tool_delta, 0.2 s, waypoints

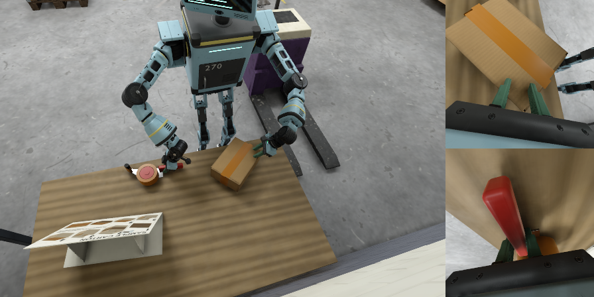R -260 1095 549, -46 89 -9, 19 0 -98, 22. L 233 995 610, -57 82 2, 4 0 100, 35. Base. Camera 1115, 5 84 53, 100 -5 0

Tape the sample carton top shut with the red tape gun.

R494500488500500500478 L495500507500499499501 B500500500
